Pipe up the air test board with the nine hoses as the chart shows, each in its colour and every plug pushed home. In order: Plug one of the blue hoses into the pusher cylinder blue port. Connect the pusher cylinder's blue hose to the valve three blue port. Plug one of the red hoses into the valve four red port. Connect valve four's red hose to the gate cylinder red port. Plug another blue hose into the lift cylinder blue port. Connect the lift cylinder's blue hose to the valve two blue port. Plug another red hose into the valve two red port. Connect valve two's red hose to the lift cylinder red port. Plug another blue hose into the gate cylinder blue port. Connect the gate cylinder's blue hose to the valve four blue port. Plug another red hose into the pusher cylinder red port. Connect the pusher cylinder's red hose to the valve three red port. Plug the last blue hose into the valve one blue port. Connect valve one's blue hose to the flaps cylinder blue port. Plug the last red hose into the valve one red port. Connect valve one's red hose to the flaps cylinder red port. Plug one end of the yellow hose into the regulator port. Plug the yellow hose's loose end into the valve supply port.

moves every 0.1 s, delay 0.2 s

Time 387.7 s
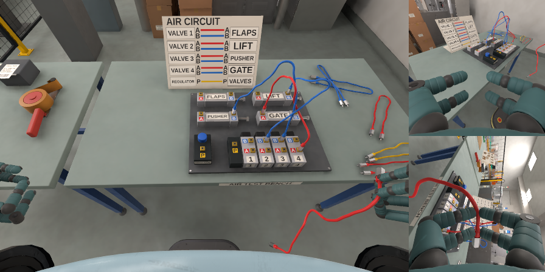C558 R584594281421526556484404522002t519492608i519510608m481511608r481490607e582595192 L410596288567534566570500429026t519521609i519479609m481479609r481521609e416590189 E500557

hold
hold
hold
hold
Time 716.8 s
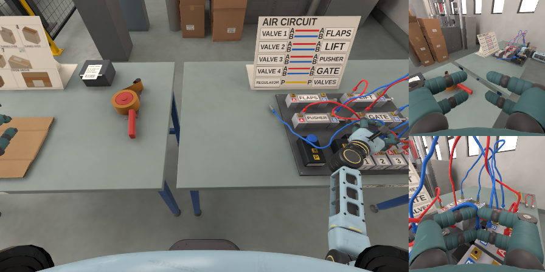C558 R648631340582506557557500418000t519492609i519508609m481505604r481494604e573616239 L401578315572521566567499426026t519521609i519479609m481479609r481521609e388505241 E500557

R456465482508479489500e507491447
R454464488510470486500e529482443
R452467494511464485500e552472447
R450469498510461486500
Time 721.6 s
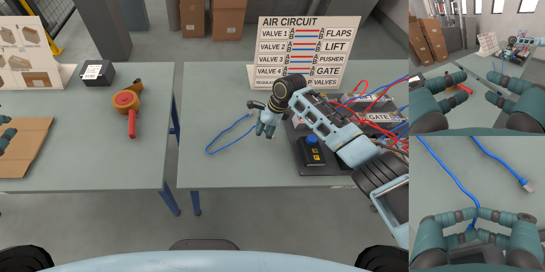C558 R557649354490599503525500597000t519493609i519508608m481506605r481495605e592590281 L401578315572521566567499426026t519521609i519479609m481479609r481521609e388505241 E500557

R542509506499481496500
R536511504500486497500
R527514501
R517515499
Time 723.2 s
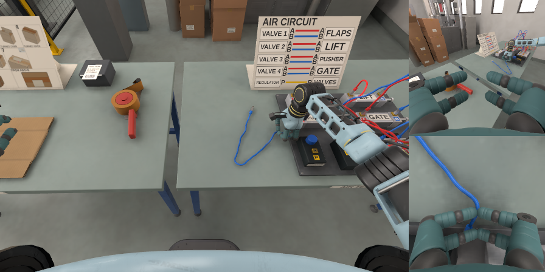C558 R579661356495600499493500600000t519493609i519508609m481506606r481494606e592588283 L401578315572521566567499426026t519521609i519479609m481479609r481521609e388505241 E500557

hold
hold
hold
hold
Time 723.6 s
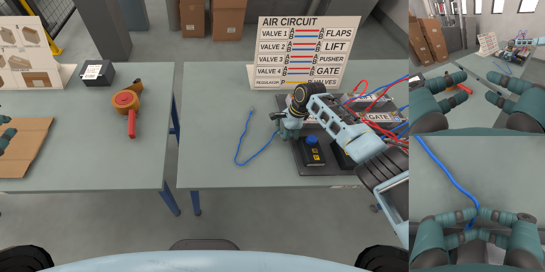C558 R579661356495600499493500600000t519493609i519508609m481506606r481494606e592588283 L401578315572521566567499426026t519521609i519479609m481479609r481521609e388505241 E500557

hold
R501500493
R502499489
R502499489
Rt500506496i500492494m500497498
Ri500492495m500498499
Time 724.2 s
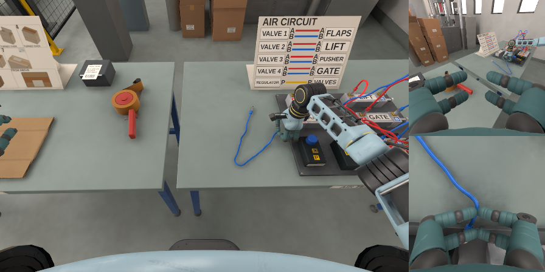C558 R579661355495600499493500600000t519493609i519508609m481506606r481494606e594588281 L401578315572521566567499426026t519521609i519479609m481479609r481521609e388505241 E500557

hold
hold
R500499498t500505496
Rt500501498i500497497m500502500r500497501
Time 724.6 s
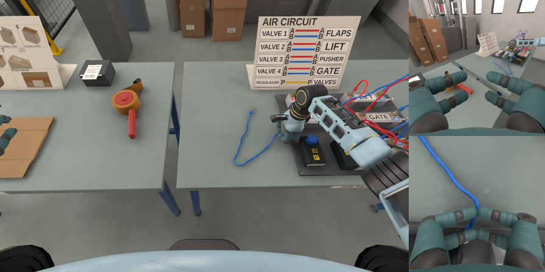C558 R580661354495600499493500600000t519493609i519508609m481507606r481494606e595589280 L401578315572521566567499426026t519521609i519479609m481479609r481521609e388505241 E500557

R500499498t500492499i500506499m500509502r500490502
Rt500487500i500512500m500513503r500486503
Rt500488500i500513500m500512502r500486503
Rt500493500i500508500r500488503
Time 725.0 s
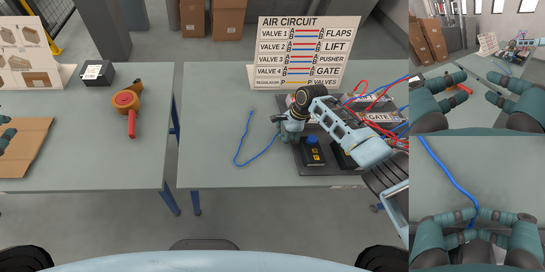C558 R579660353495600499493500600003t519490609i519509609m481509607r481492606e595589280 L401578315572521566567499426026t519521609i519479609m481479609r481521609e388505241 E500557

Rr500490503
Rr500492503
Rr500492503
hold
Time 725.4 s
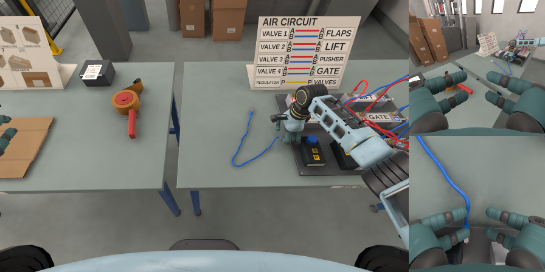C558 R579660354495600499493500600026t519479609i519521609m481521609r481481607e595588280 L401578315572521566567499426026t519521609i519479609m481479609r481521609e388505241 E500557

Rr500493504
hold
hold
R501499498t500501500r500494505
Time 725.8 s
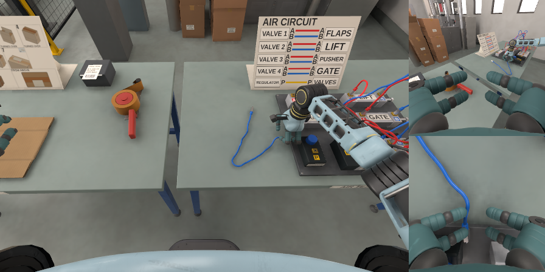C558 R579660354495600499493500600026t519478609i519521609m481521609r481478607e595588280 L401578315572521566567499426026t519521609i519479609m481479609r481521609e388505241 E500557

R501496497500501500500
R501497493501502499500e508498495
R501498489501503498500r500500501
R501501486r500504498
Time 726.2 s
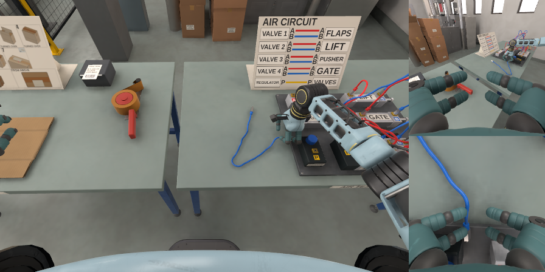C558 R580659353495600499493501600026t519479609i519521609m481521609r481475610e595588280 L401578315572521566567499426026t519521609i519479609m481479609r481521609e388505241 E500557

R500503487r500505497
R500507491r500504498
R500509495
R501508497
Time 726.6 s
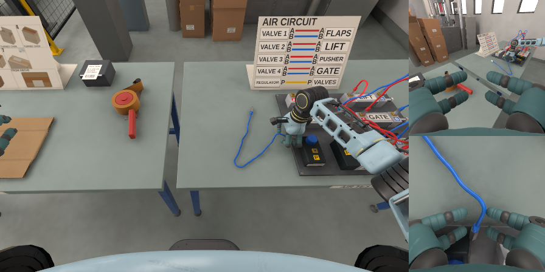C558 R579660350497600500496500600026t519479609i519521609m481521609r481477610e599588277 L401578315572521566567499426026t519521609i519479609m481479609r481521609e388505241 E500557

R500506498
hold
hold
R501500499
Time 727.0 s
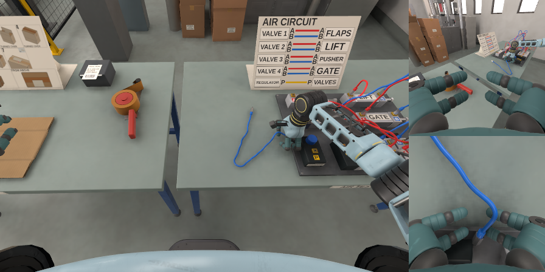C558 R579662348497600500496500600026t519479609i519521609m481521609r481478609e599589276 L401578315572521566567499426026t519521609i519479609m481479609r481521609e388505241 E500557

hold
hold
hold
R500500502500506500500
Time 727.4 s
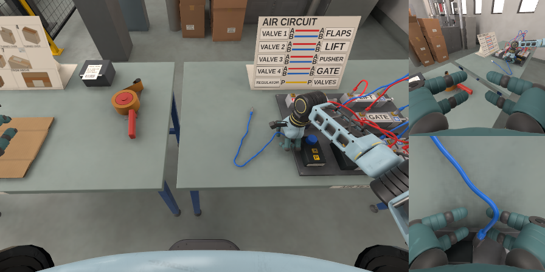C558 R579663348497600500496500600026t519479609i519521609m481521609r481479609e598589276 L401578315572521566567499426026t519521609i519479609m481479609r481521609e388505241 E500557

R500499504500512500500
R500499505500516500500
R499499506501516501500
R499499506501516501500
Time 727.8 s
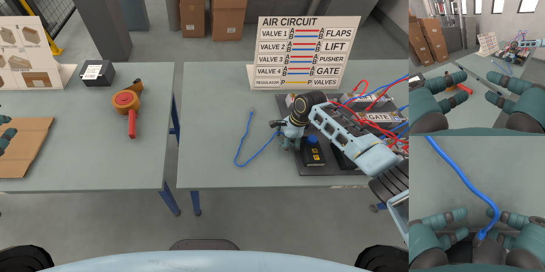C558 R579663349497600500502500600026t519479609i519521609m481521609r481479609e598590277 L401578315572521566567499426026t519521609i519479609m481479609r481521609e388505241 E500557

R499499506501516500500
R500499504500511500500
R500499501500506500500
hold
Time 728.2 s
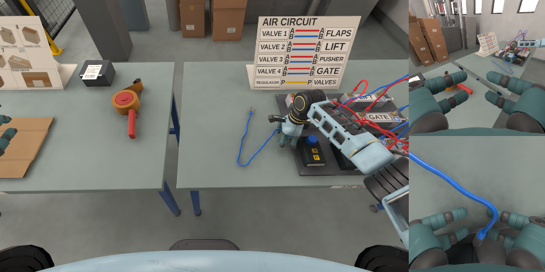C558 R579663351496600501521500598026t519479609i519521609m481521609r481479609e596590278 L401578315572521566567499426026t519521609i519479609m481479609r481521609e388505241 E500557

hold
R501500499
hold
hold
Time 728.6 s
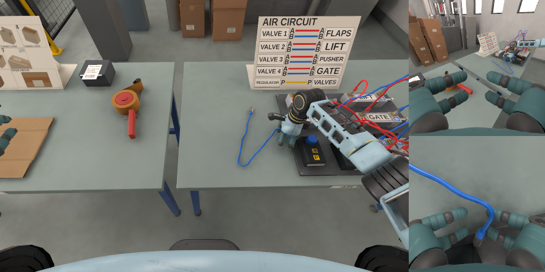C558 R579663352496600501527500596026t519479609i519521609m481521609r481479609e595590278 L401578315572521566567499426026t519521609i519479609m481479609r481521609e388505241 E500557

R501499501502503496500t500505500i500495500m500495500r500505500
R501498504503506492500
R501498505504509490500t500505500i500495500m500495500r500505500
R501498506504509490500t500502499i500498499m500498499r500503499
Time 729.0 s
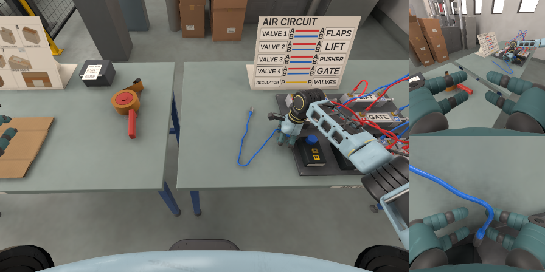C558 R579663352499600502528499596021t519482609i519519609m481519609r481481609e595590278 L401578315572521566567499426026t519521609i519479609m481479609r481521609e388505241 E500557

R500498503503507493500t500504497i500493496m500493496r500507496
Rt500501500i500499500m500499500r500501500
Rt500499501
R501500499500500499500i500502502m500502502
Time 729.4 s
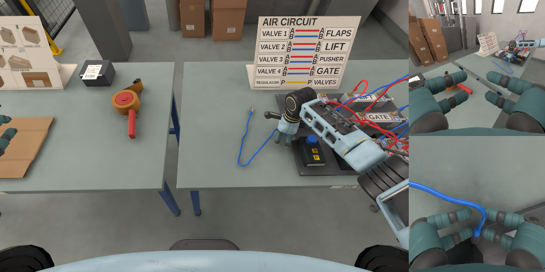C558 R580662354509599505537492593011t519487607i519513607m481513607r481487608e594590279 L401578315572521566567499426026t519521609i519479609m481479609r481521609e388505241 E500557

hold
hold
hold
R500500500t500505500i500495500m500495500r500505500
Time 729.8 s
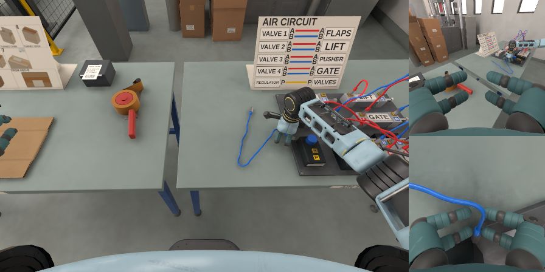C558 R580662354511599505537491592014t519485609i519515609m481515609r481485609e594590279 L401578315572521566567499426026t519521609i519479609m481479609r481521609e388505241 E500557

R499500500
Rt500505500i500495500m500495500r500505500
Rt500505500i500495500m500501500r500499500
Rt500505500i500495500r500499499
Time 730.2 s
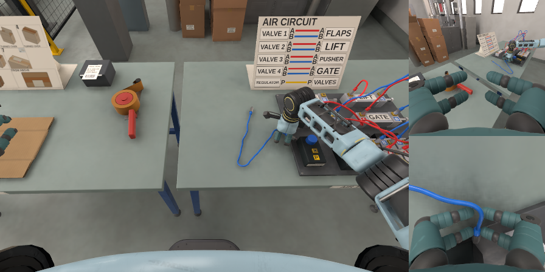C558 R579662355511599505537491592006t519489609i519511609m481512610r481488610e593590279 L401578315572521566567499426026t519521609i519479609m481479609r481521609e388505241 E500557

Rt500505500i500495500
Rt500505500i500495500
Rt500505500i500494500
Rt500505499i500494499
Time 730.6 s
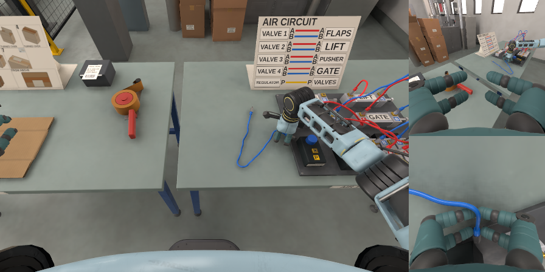C558 R579662355511599505537491592000t519494610i519507610m481513609r481487609e593590279 L401578315572521566567499426026t519521609i519479609m481479609r481521609e388505241 E500557

Rt500502498i500496497m500498499r500502499
Rt500506495i500491492m500492496r500507496
Rt500509492i500486488m500488492r500512493
Rt500511490i500484485m500486489r500514490
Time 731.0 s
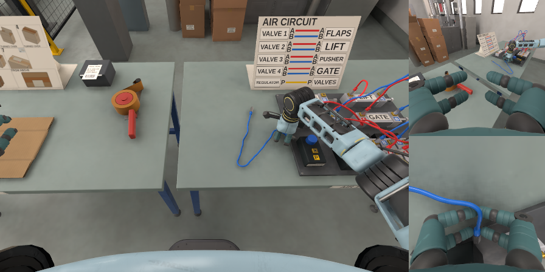C558 R579662355511599505537491592000t519495611i519507612m481513609r481487609e593590279 L401578315572521566567499426026t519521609i519479609m481479609r481521609e388505241 E500557

hold
Rm500487490
hold
hold
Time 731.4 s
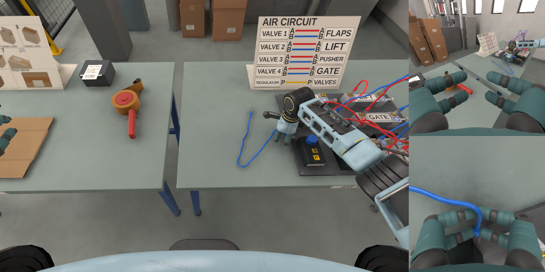C558 R579662355511599505537491592000t519496609i519506611m481511608r481489608e593590279 L401578315572521566567499426026t519521609i519479609m481479609r481521609e388505241 E500557

Rt500508493i500486487m500489491r500511491
Rt500500497i500495493m500495496r500505496
Rt500492499i500505497m500502500r500498500
Rt500490500i500509499m500504501r500496501
Ri500509501m500504501r500496501
Ri500507501m500503501
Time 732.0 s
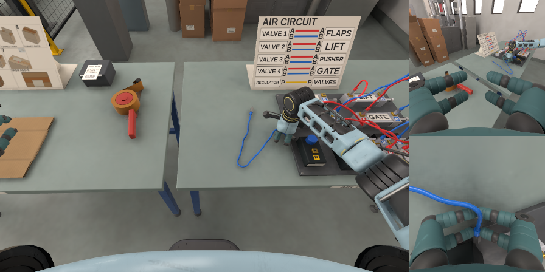C558 R579662355511599505537491592000t519493608i519507609m481512608r481488608e593590279 L401578315572521566567499426026t519521609i519479609m481479609r481521609e388505241 E500557

Ri500502500r500499500
Rt500499500m500501500
R500500499502500501500m500499500
R500500500506499501500m500499500
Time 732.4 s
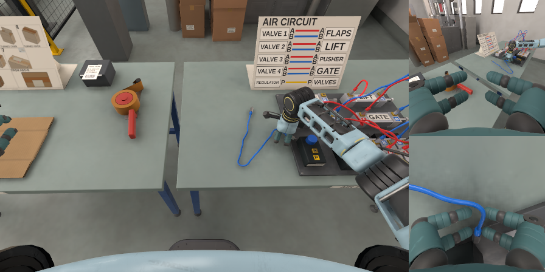C558 R579662355511599505537491592014t519486609i519515609m481515609r481485609e593590279 L401578315572521566567499426026t519521609i519479609m481479609r481521609e388505241 E500557

R500500500508499502500
R501500499
hold
R501500499501500500500
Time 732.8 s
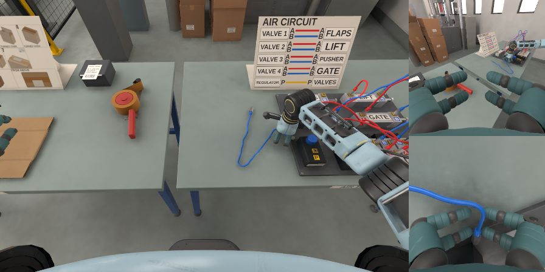C558 R579662355510599510536487592014t519485609i519515609m481515609r481485609e595591277 L401578315572521566567499426026t519521609i519479609m481479609r481521609e388505241 E500557

hold
hold
hold
Rt500505500i500495500m500495500r500505500
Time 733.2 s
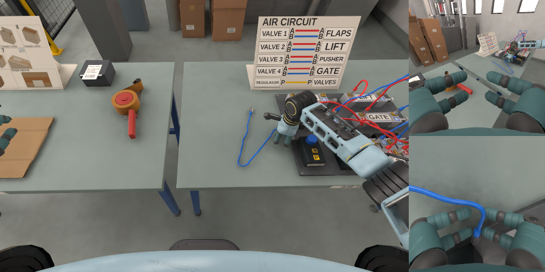C558 R579662355509599513536485592014t519485609i519515609m481515609r481485609e596591276 L401578315572521566567499426026t519521609i519479609m481479609r481521609e388505241 E500557

hold
Rt500505500i500495500m500495500r500505500
Rt500505500i500495500m500500499r500499499
Rt500505500i500495500m500501499r500499499
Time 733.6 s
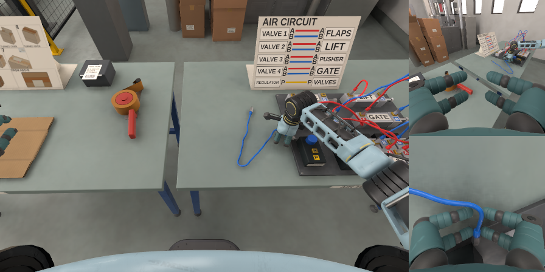C558 R579662355509599513536485592008t519489609i519512609m481512610r481487609e596591276 L401578315572521566567499426026t519521609i519479609m481479609r481521609e388505241 E500557

Rt500505500i500495500r500499499
Rt500505500i500495500
Rt500505500i500494500
Rt500505499i500494499
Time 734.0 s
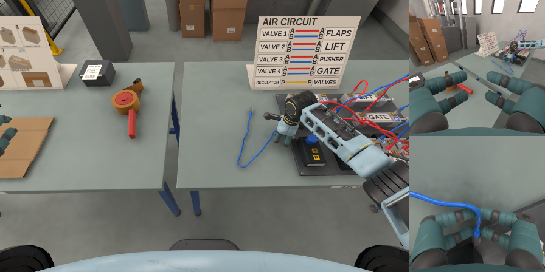C558 R579662355509599513536485592000t519494609i519507610m481513609r481486609e596591276 L401578315572521566567499426026t519521609i519479609m481479609r481521609e388505241 E500557

Rt500502498i500497497m500499499r500501499
Rt500505496i500493494m500494497r500506497
Rt500508493i500488490m500490494r500510494
Rt500511491i500484486m500486490r500514490
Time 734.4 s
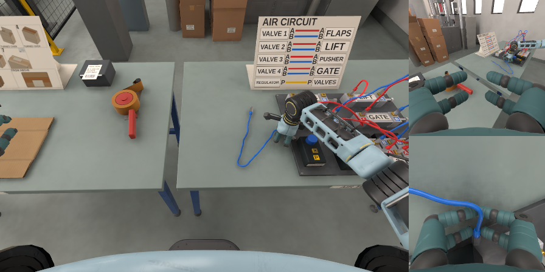C558 R579662355509599513536485592000t519495611i519507612m481513609r481486609e596591276 L401578315572521566567499426026t519521609i519479609m481479609r481521609e388505241 E500557

Rt500510491i500484486m500487490
Rt500510491i500484486r500513490
Rt500507494i500488490m500491494r500509494
Rt500503496i500494494m500496497r500504497
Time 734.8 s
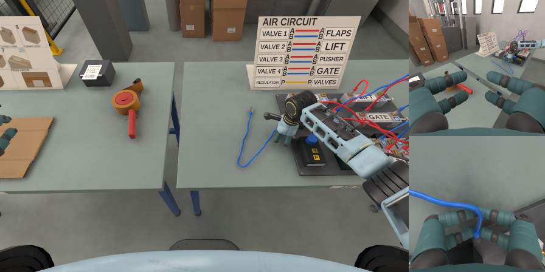C558 R579662355509599513536485592000t519497610i519506611m481510608r481489608e596591276 L401578315572521566567499426026t519521609i519479609m481479609r481521609e388505241 E500557

Rt500500498i500497496m500499499r500501499
Ri500497497
Ri500498498m500498499r500502499
Rt500503498i500495496m500495498r500505498
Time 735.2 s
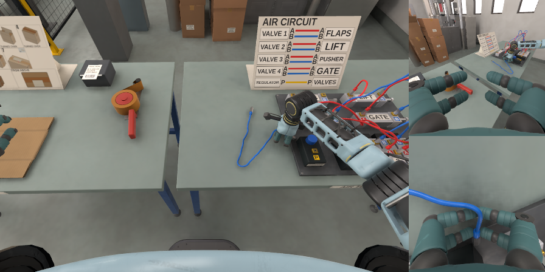C558 R579662355509599513536485592000t519496609i519507610m481511609r481488609e596591276 L401578315572521566567499426026t519521609i519479609m481479609r481521609e388505241 E500557

Rt500507495i500489491m500490493r500510493
Rt500510492i500485487m500486489r500514489
Rr500513490
Rt500509493
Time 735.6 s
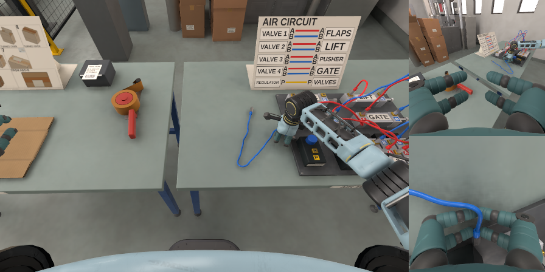C558 R579662355509599513536485592000t519496609i519507609m481511609r481488609e596591276 L401578315572521566567499426026t519521609i519479609m481479609r481521609e388505241 E500557

Ri500485488m500488490
hold
Rt500507495i500488490m500490492r500511492
Rt500504497i500493494m500494496r500506496
Rt500500499i500498498m500499499r500501499
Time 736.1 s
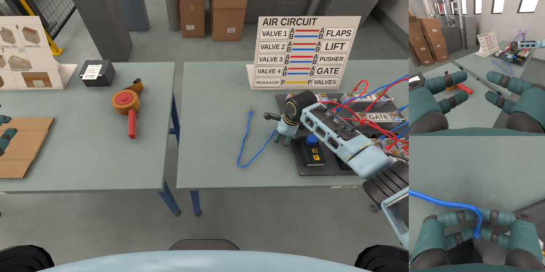C558 R579662355509599513536485592000t519496608i519506609m481510608r481489608e596591276 L401578315572521566567499426026t519521609i519479609m481479609r481521609e388505241 E500557

Rt500500499i500498498
Ri500498498m500498499r500502499
Rt500501499i500498498
Ri500497498
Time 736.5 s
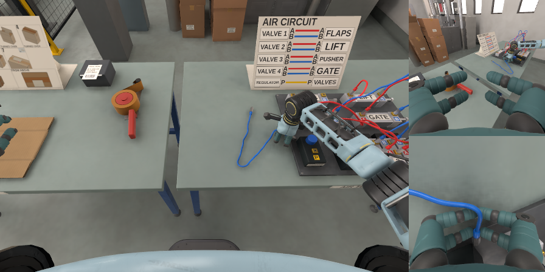C558 R579662355509599513536485592000t519495608i519507609m481511609r481487609e596591276 L401578315572521566567499426026t519521609i519479609m481479609r481521609e388505241 E500557

Rt500505497i500492494m500493495r500507495
Rt500504498i500493495m500493496r500507496
Rt500500499i500498497m500496498r500505498
Rt500495500i500502499m500498500r500503500
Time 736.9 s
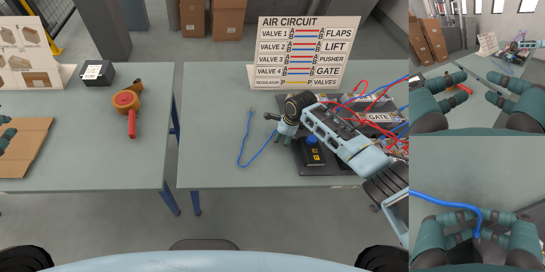C558 R579662355509599513536485592000t519495608i519507609m481511608r481488608e596591276 L401578315572521566567499426026t519521609i519479609m481479609r481521609e388505241 E500557

Rt500495501i500503500m500498501r500503501
Rm500498500
Rm500497499r500504499
Rm500496498r500505498
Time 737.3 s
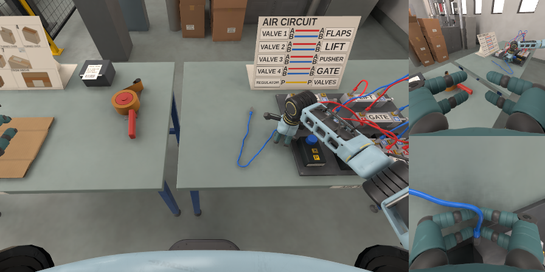C558 R579662355509599513536485592002t519491609i519509609m481512610r481488610e596591276 L401578315572521566567499426026t519521609i519479609m481479609r481521609e388505241 E500557

hold
Rt500501500m500495498r500505498
hold
Rm500494497r500506497
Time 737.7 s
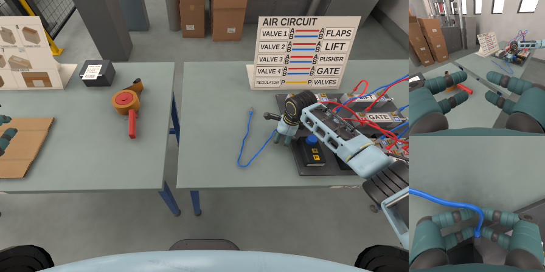C558 R579662355509599513536485592004t519490609i519510609m481512610r481489610e596591276 L401578315572521566567499426026t519521609i519479609m481479609r481521609e388505241 E500557

hold
Rt500505500i500495500m500496497r500503497
Rm500498498r500502498
Rt500505500i500495500
Rt500505500i500494500r500502499
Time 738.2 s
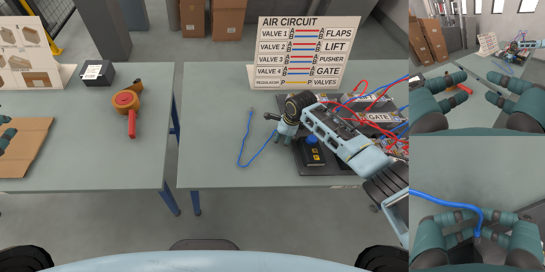C558 R579662355509599513536485592000t519494609i519508609m481512611r481488610e596591276 L401578315572521566567499426026t519521609i519479609m481479609r481521609e388505241 E500557

Rt500505499i500494499m500498499
Ri500493498
Rt500504496i500493494m500494496r500506496
Rt500508493i500488489m500489492r500511492
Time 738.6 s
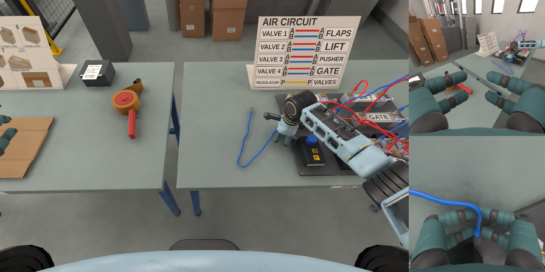C558 R579662355509599513536485592000t519496611i519507612m481512610r481488610e596591276 L401578315572521566567499426026t519521609i519479609m481479609r481521609e388505241 E500557

Rt500511490i500484485m500485488r500515488
Rt500511490i500484485m500485488r500516488
Rr500515488
hold
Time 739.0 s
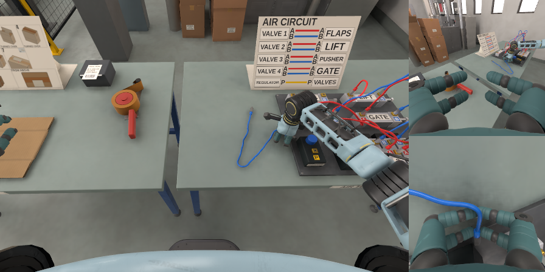C558 R579662355509599513536485592000t519496610i519506611m481511609r481489609e596591276 L401578315572521566567499426026t519521609i519479609m481479609r481521609e388505241 E500557

hold
R500500499e503494504
Re507487507
Re509481510
Re509479511
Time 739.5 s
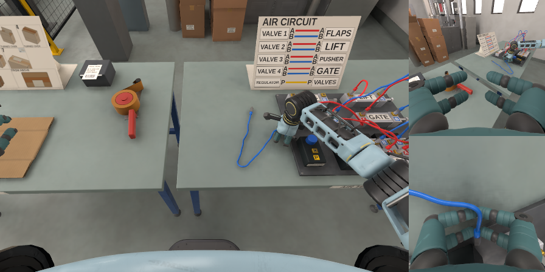C558 R579662355509599513536484592000t519497610i519506611m481511609r481490609e596591276 L401578315572521566567499426026t519521609i519479609m481479609r481521609e388505241 E500557

R501499499e508478511
R499492499501500501500e509481507
R497481499502501502500e511484502
R494470499505501507500
